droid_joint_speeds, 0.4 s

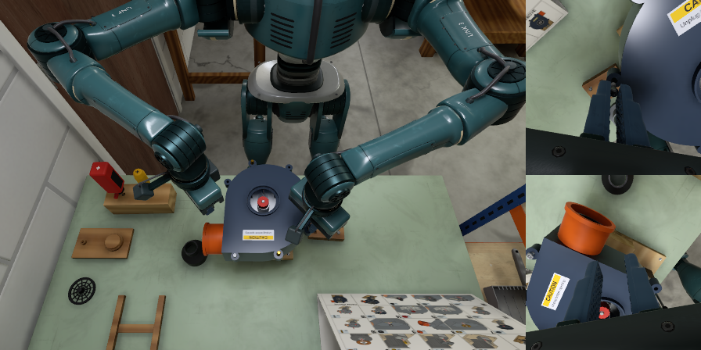R joints 94 51 -95 105 -88 88 -76, 451 -229 1061, 0 0 -100, -76 -64 0, 24. L joints 94 10 -102 80 -84 79 18, 484 -1 1024, -1 0 -100, -77 -64 1, 8. Torso joints 494. Base. Camera 710 -100 1635, -50 -1 -87, 0 100 -1

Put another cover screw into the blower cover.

[0.00, 0.00, 0.00, 0.00, 0.00, 0.00, 0.00, 0.78, -0.03, 0.00, -0.02, 0.01, -0.03, -0.03, 0.01, 1.00, 0.000, 0.000, 0.000, 0.000]
